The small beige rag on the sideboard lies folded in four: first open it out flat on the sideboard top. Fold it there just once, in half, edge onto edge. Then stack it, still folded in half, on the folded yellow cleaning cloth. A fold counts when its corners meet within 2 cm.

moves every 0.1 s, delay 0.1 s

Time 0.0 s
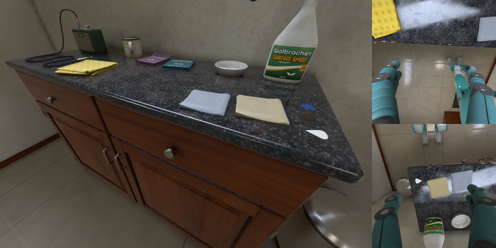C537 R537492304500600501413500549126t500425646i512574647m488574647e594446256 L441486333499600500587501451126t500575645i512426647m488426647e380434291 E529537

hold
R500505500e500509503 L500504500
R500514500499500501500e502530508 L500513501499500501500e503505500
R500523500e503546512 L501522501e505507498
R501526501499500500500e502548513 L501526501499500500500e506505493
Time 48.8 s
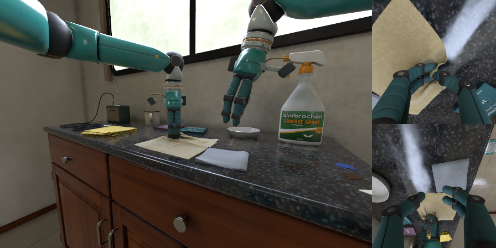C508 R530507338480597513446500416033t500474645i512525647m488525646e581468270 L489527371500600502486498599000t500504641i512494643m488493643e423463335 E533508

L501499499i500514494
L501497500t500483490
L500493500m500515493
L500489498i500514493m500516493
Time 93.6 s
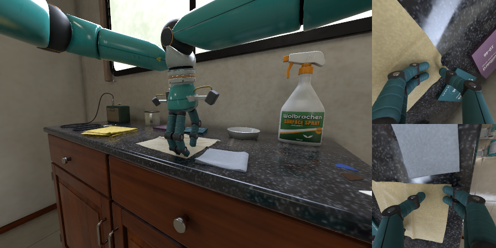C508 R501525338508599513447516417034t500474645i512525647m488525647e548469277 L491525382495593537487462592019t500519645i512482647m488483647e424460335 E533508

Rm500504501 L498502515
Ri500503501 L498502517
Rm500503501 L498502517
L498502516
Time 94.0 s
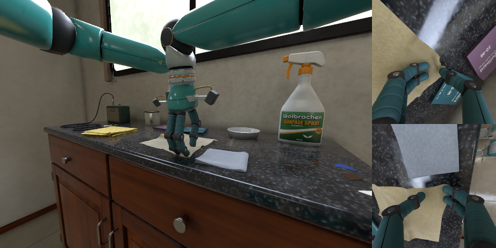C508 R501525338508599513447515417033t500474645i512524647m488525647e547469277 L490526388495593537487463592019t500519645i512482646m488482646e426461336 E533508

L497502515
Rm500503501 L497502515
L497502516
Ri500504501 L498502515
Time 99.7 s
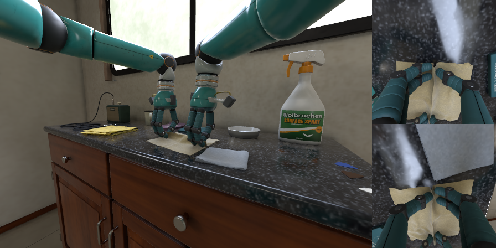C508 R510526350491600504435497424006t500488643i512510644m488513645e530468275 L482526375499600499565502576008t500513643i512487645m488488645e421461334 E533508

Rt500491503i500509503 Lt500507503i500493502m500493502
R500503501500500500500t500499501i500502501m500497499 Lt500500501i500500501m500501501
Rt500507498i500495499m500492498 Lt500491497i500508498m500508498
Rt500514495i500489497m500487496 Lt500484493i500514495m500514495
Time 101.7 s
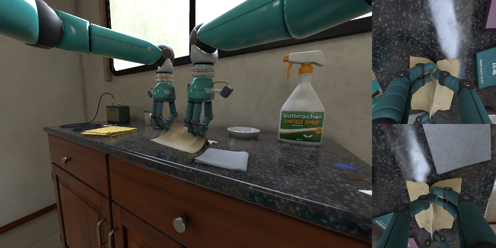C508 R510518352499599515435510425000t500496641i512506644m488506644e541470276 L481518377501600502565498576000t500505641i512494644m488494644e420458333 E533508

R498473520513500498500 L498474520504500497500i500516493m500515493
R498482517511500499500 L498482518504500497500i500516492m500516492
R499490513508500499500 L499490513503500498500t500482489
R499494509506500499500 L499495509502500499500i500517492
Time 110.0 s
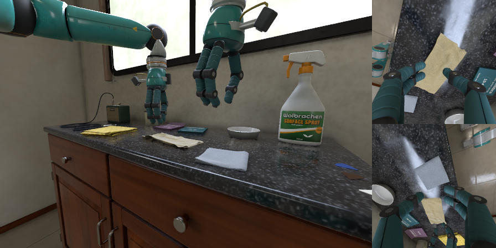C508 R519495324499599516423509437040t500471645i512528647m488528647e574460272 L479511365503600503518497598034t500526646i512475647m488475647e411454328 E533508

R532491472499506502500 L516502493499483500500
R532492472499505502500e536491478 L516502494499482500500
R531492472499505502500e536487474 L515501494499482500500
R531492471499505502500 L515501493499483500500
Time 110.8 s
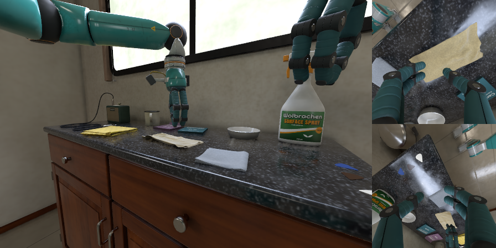C508 R547489299496599516413504451040t500471645i512528647m488528647e606454250 L493513359501600501466499594034t500526646i512475647m488475647e421456333 E533508

R520497481499504501500 L515505494499482500500
R508499493 L514507494499482500500
L513509494499483500500
L512510494499483500500
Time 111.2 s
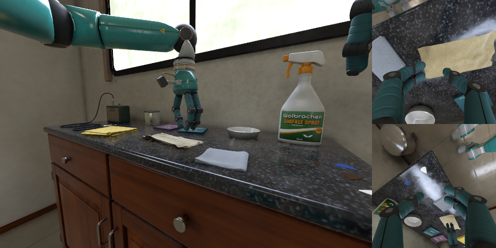C508 R554488292495599516411502455040t500471645i512528647m488528647e613455241 L499516356501600501442500581034t500526646i512475647m488475647e426457335 E533508

L511511494500483501500
L509512494500483501500
L506516496499489500500
L502519499
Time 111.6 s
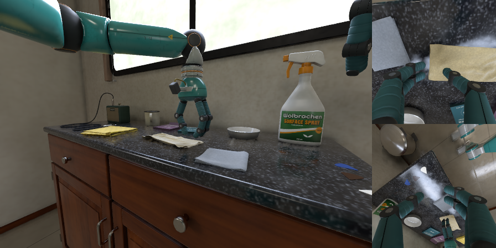C508 R554488292495599515411502455040t500471645i512528647m488528647e613455242 L503521353500600500423500564034t500526646i512475647m488475647e430459337 E533508

L500516500500499500500
L500510500
L500506500
L500504500
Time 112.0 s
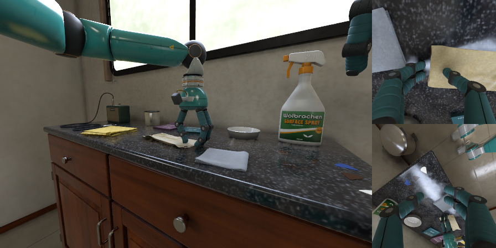C508 R554488292495599515411502455040t500471645i512528647m488528647e613455242 L504526353500600500422500563034t500526646i512475647m488475647e431462338 E533508

L500505500
Lt500498500i500502500m500503500
Lt500496499i500503499m500503499
Lt500489497i500508498m500508498
Lt500483494i500513496m500513496
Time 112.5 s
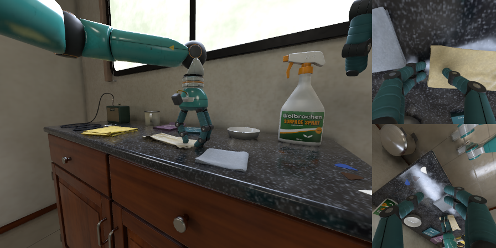C508 R554488292495599515411502455040t500471645i512528647m488528647e613455242 L504527353500600500422500563030t500524645i512477646m488477646e431462338 E533508

Lt500485495i500512497m500512497
Lt500484494i500514496m500514496
Lt500488496i500512497m500511497
Lt500493498i500508498
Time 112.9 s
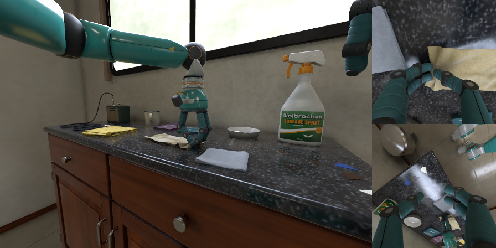C508 R554488292495599515411502455040t500471645i512528647m488528647e613455242 L504528353500600500422500563000t500505638i512492642m488492642e431463338 E533508

Lt500498501i500503500m500504500
Li500503500
Lt500498501
Lt500493497i500508497m500508497
Lt500489495i500510496m500511496
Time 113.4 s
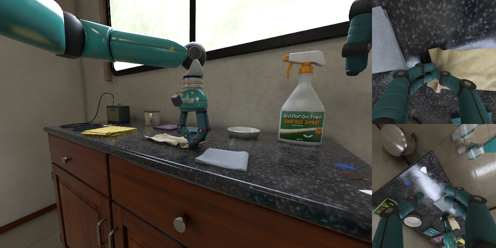C508 R554488292495599515411502455040t500471645i512528647m488528647e613455242 L504527353500600500422500563000t500504640i512494643m488493643e431463338 E533508

Lt500486492i500514494m500514494
Lt500485492i500514494m500514494
Lt500485492i500515493m500512494
Li500515493m500511495
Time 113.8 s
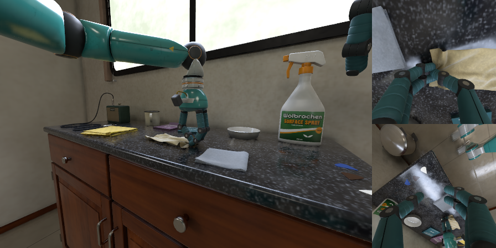C508 R554488292495599515411502455040t500471645i512528647m488528647e613455242 L504527353500600500422500563000t500502640i512495644m488499642e431462338 E533508

L500500500i500516492
L500495500t500485491m500512494
L499489501i500515492e498492499
L498481502t500486492i500511495m500513494
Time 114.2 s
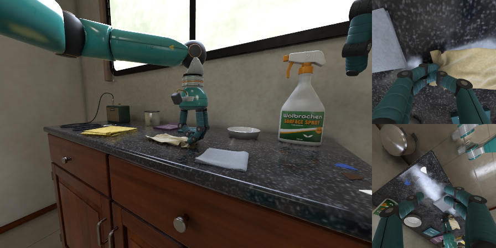C508 R554488292495599515411502455040t500471645i512528647m488528647e613455242 L504526353500600500422500563000t500498639i512502641m488499643e431462338 E533508

L497477503
L496477503i500510495
L496482503t500486491i500511495m500514493
L497490502t500485491
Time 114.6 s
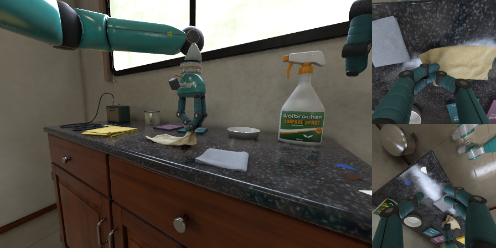C508 R554488292495599515411502455040t500471645i512528647m488528647e613455242 L502517354500600500422500563000t500498640i512503642m488500643e430458337 E533508

Li500511494
Lt500484490m500514493
Li500512493
Lm500515492
hold
L497490503t500484489
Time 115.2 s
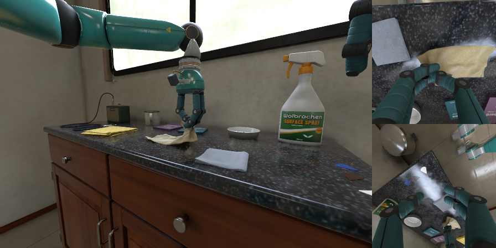C508 R554488292495599515411502455040t500471645i512528647m488528647e613455242 L501515355500600500422500563000t500498641i512503642m488501644e429457336 E533508

L492474507
L486462511
L481458514
L478458518
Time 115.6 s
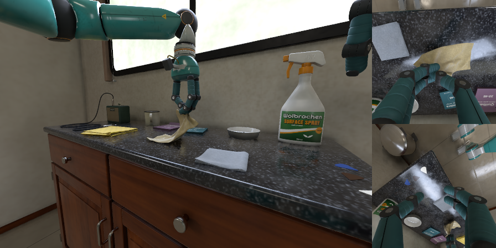C508 R554488292495599515411502455040t500471645i512528647m488528647e613455242 L497503358500600500422500563000t500498641i512503642m488501643e427454335 E533508

L475461520500500500500
L474465521
L473471521
L477479518
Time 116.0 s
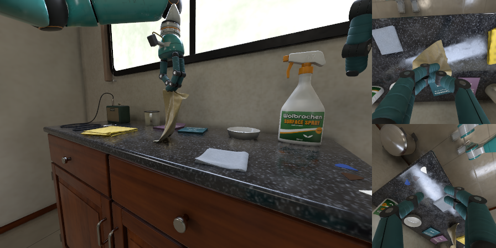C508 R554488292495599515411502455040t500471645i512528647m488528647e613455242 L486486367500600500422500563000t500498641i512503642m488501643e424449333 E533508

L484487514
L491494508
L496498503
hold
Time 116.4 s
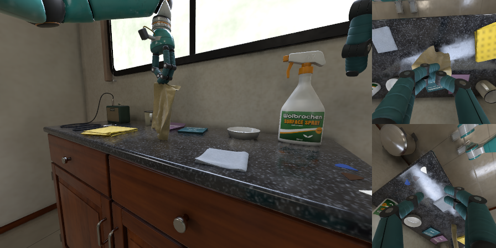C508 R554488292495599515411502455040t500471645i512528647m488528647e613455241 L480481372500600500422500563000t500498641i512503642m488501643e423448332 E533508

hold
hold
hold
hold
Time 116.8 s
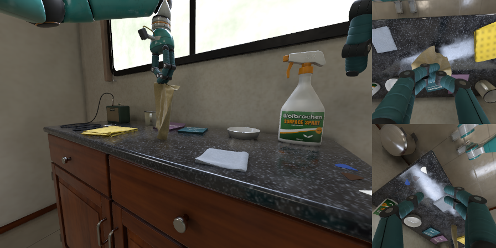C508 R554488292495599515411502455040t500471645i512528647m488528647e613455242 L480481372500600500422500563000t500498641i512503642m488501643e422448332 E533508

L501500500
hold
hold
hold
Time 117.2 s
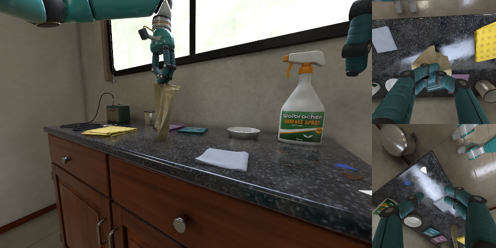C508 R554488292495599515411502455040t500471645i512528647m488528647e613455242 L480481372500600500422500563000t500498641i512503642m488501643e423448332 E533508

hold
hold
hold
hold
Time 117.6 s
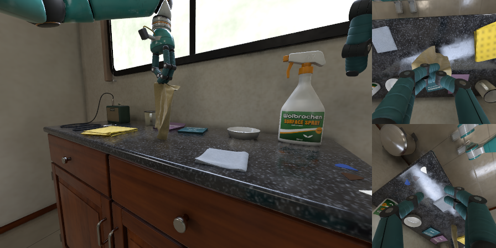C508 R554488292495599515411502455040t500471645i512528647m488528647e613455242 L480481372500600500422500563000t500498641i512503642m488501643e423448332 E533508

hold
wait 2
L491494505500504501500
L480489510501507502500e495494496
L473487513501509503500
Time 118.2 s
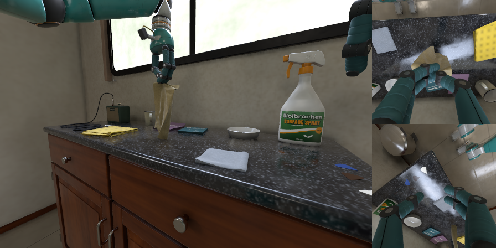C508 R554488292495599515411502455040t500471645i512528647m488528647e613455242 L479480373499600500424499565000t500498641i512503642m488501643e423448332 E533508

L469487515501511505500
L465487517502513506500
L461488519502514506500
L458491521501514506500e494494495
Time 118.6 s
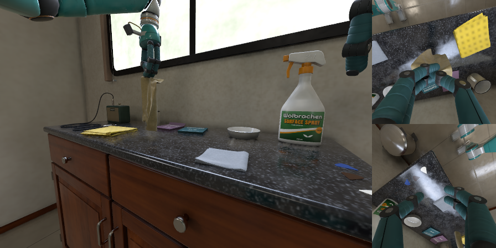C508 R554488292495599515411502455040t500471645i512528647m488528647e613455242 L465475380493600503436493576000t500498641i512503642m488501643e420445330 E533508

L456495522501515507500e494493495
L455497522501516508500
L453499523500517508500
L453501523499517508500
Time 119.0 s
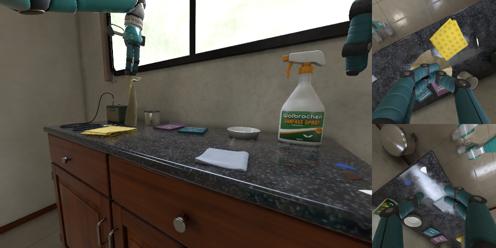C508 R554488292495599515411502455040t500471645i512528647m488528647e613455242 L446472390484599506455487589000t500498641i512503642m488501643e418443328 E533508

L454501523499517508500
L455501523500516509500
L456502522500515509500
L458502521499515508500
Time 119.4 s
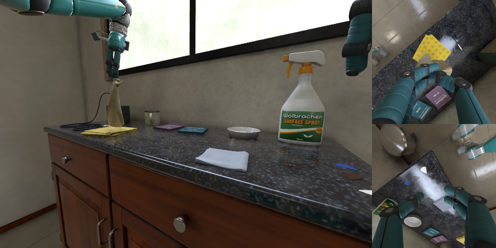C508 R554488292495599515411502455040t500471645i512528647m488528647e613455242 L425472400475596509480486597000t500498641i512503642m488502643e418444329 E533508

L460502520498514508500
L464503519500513508500
L468503517501512508500
L473503515502510507500
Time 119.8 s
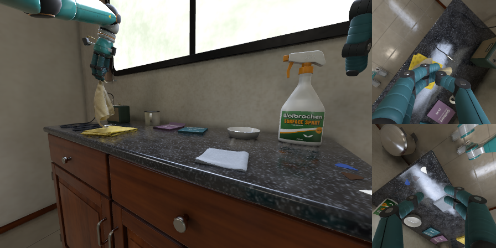C508 R554488292495599515411502455040t500471645i512528647m488528647e613455242 L407473408466593513502487599000t500498641i512503642m488502643e422444331 E533508

L478502512503508506500
L487501507502505504500
L495500502501502502500
hold
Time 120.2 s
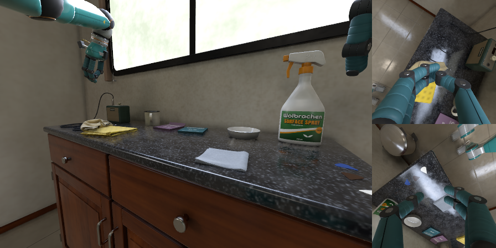C508 R554488292495599515411502455040t500471645i512528647m488528647e613455242 L397474413461590519515485598000t500498641i512503642m488502643e423445331 E533508

L501500500
hold
hold
L501507494503496496500t500488492i500509496m500510495
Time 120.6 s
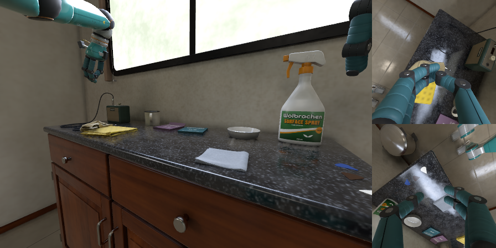C508 R554488292495599515411502455040t500471645i512528647m488528647e613455242 L397474413460590520516485598000t500498641i512503642m488502643e422445331 E533508

L502513486506492493500t500499497i500498500m500499499
L501514481506491492500t500521503i500478504m500478504
L503514481506491491500t500532504i500463504m500464504
L504514482506491490500t500537505i500465505
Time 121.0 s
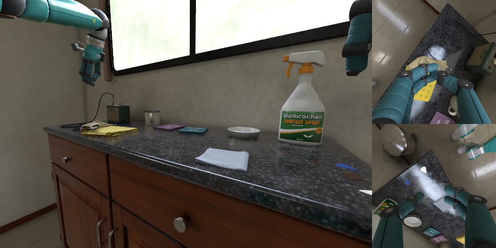C508 R554488292495599515411502455040t500471645i512528647m488528647e613455242 L398479407466591523503476597000t500504640i512495643m488493644e409447325 E533508

L502515482505491490500i500477501m500478501
L502515482505491491500t500511501i500491500m500491500
L503514482505491491500
L503514482504491490500m500499500
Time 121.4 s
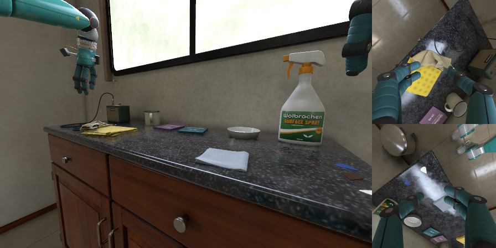C508 R554488292495599515411502455040t500471645i512528647m488528647e613455242 L400486399475593527486469594054t500536645i512465647m488465647e396448315 E533508

L502515482504491490500
L502515482504491491500t500499500
L502514482504491490500i500501499m500501499e483505479
L503514482503491490500e485505480
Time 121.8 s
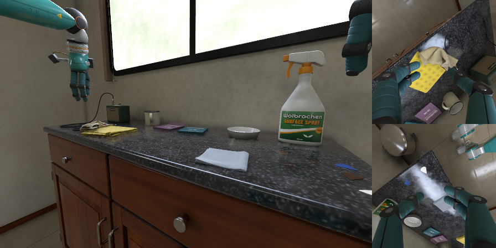C508 R554488292495599515411502455040t500471645i512528647m488528647e613455242 L401492391484594531469466589054t500537645i512465647m488465647e387448305 E533508

L503514484503491491500
L501509490502494494500
hold
hold
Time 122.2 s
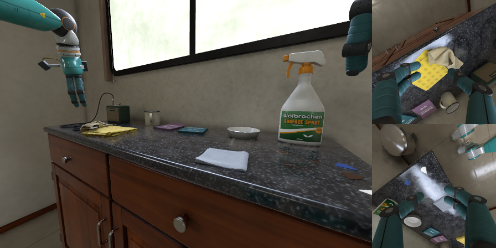C508 R554488292495599515411502455040t500471645i512528647m488528647e613455242 L402497386491594533456466583053t500536645i512466646m488466646e382450297 E533508

hold
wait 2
L499499500
hold
hold
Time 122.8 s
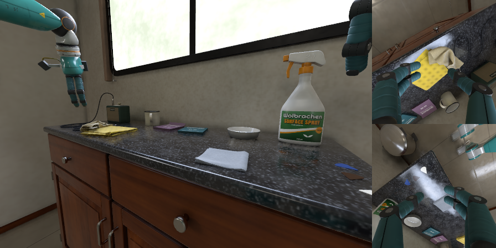C508 R554488292495599515411502455040t500471645i512528647m488528647e613455242 L402496386491594533456467583053t500536645i512466646m488466646e382450297 E533508

L500500501
hold
L501501501500499501500t500496500i500504500m500504500
L507502504499493502500t500488500i500511500m500512500
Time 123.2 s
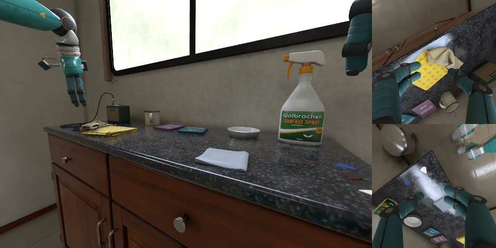C508 R554488292495599515411502455040t500471645i512528647m488528647e613455242 L402496386491594533456467583053t500536645i512466646m488466646e382450297 E533508

L514504508499487503500t500488500i500511500
L516507509499484503500t500488500i500511500m500512500
L515509509499484503500t500492500i500507500
L513510509499484504500t500493498i500505499m500505499
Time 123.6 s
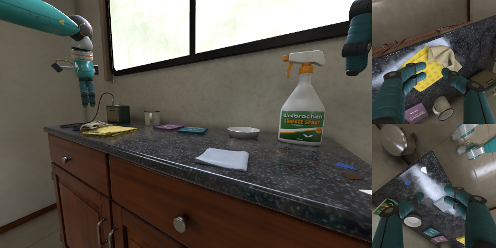C508 R554488292495599515411502455040t500471645i512528647m488528647e613455242 L407499389481594529442466574026t500522645i512478646m488479646e386449304 E533508

L512512509500484504500t500498500i500502500m500502500
L510515508501484505500t500497501i500504501m500504501
L508516506501484505500i500503501m500503501
L506517505502484505500t500496499i500503499m500504499
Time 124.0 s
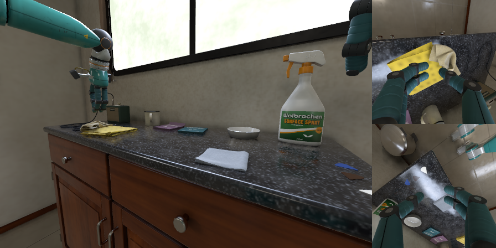C508 R554488292495599515411502455040t500471645i512528647m488528647e613455242 L412504393469592523428461558017t500517645i512482647m488483647e393450313 E533508

L505518505503484505500t500499500i500502500m500501500
L503519505503485505500i500501500
L502518504503485505500
L501519503503485506500
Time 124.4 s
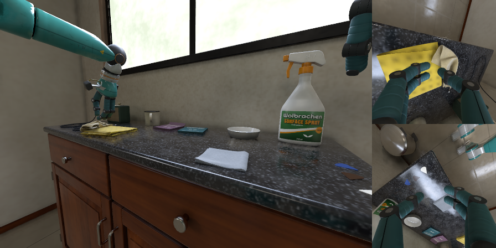C508 R554488292495599515411502455040t500471645i512528647m488528647e613455242 L413512395457588518420453538014t500516645i512485646m488485647e400452320 E533508

L500518503504486506500
L498515502503491503500
L496511501
L497507500500500500500
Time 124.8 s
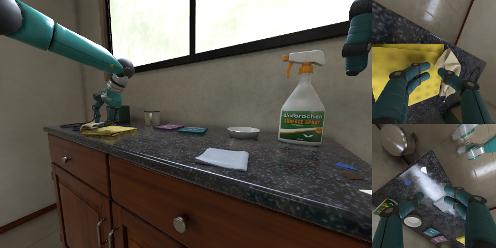C508 R554488292495599515411502455040t500471645i512528647m488528647e613455242 L413519396449585514418447522014t500516646i512485646m488485647e405455325 E533508

hold
hold
Lm500499500
L499501500
L496503500
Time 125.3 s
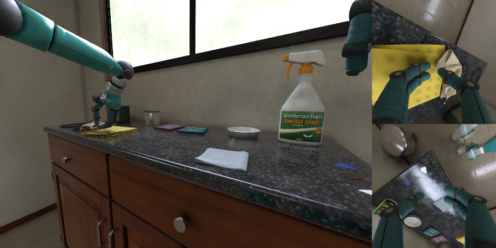C508 R554488292495599515411502455040t500471645i512528647m488528647e613455242 L412520396449585514418447522013t500516646i512485646m488486647e405455325 E533508

L492505500i500499501
L489506501i500498501m500498500
L489506502m500497501
L489505502i500495502
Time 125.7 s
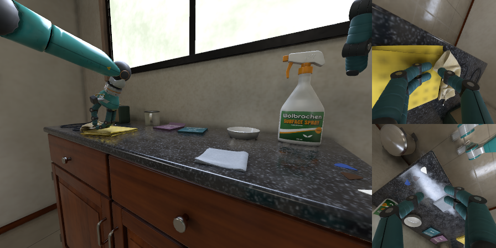C508 R554488292495599515411502455040t500471645i512528647m488528647e613455242 L409521396449585514418447522011t500516646i512488645m488487645e404456324 E533508

L489505502t500498500i500498502m500499502
L491505502t500495498i500500501m500500501
L494506501t500489496i500505499m500504499
L494505501t500482492i500511496m500510496
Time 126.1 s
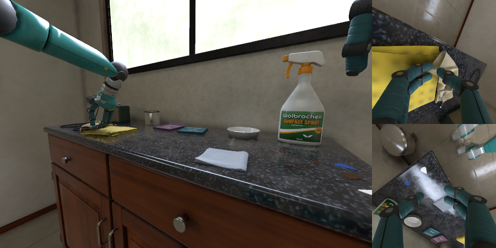C508 R554488292495599515411502455040t500471645i512528647m488528647e613455242 L407521397449585514418447522005t500513645i512491645m488490645e403456324 E533508

L494504501t500477487i500516493m500515493
Lt500481489i500514493m500514494
Lt500484491i500513494
Li500513494m500512495
